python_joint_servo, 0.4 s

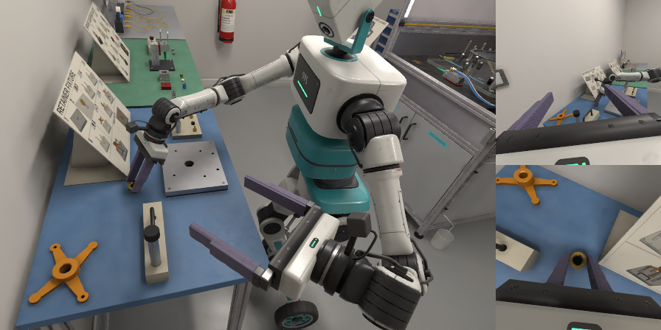R joints 61 -2 -58 60 -143 74 23, 638 58 31, 41 21 -88, 46 -89 0, 41. L joints -12 47 61 106 -57 81 -45, 396 435 344, 73 -68 -7, -68 -73 2, 128. Torso joints 361. Base. Camera 446 761 709, -17 -75 -64, -99 13 11
right.servo_j([1.061, -0.034, -1.011, 1.039, -2.488, 1.286, 0.394])
right.gripper.move(0.041)
left.servo_j([-0.218, 0.822, 1.057, 1.842, -1.000, 1.408, -0.778])
left.gripper.move(0.128)
torso.move(0.361)
base.move(0.000, 0.000, 0.000)

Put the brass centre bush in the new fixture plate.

right.servo_j([1.065, 0.035, -0.999, 1.222, -2.475, 1.405, 0.459])
right.gripper.move(0.031)
left.servo_j([-0.218, 0.821, 1.058, 1.843, -1.000, 1.408, -0.777])
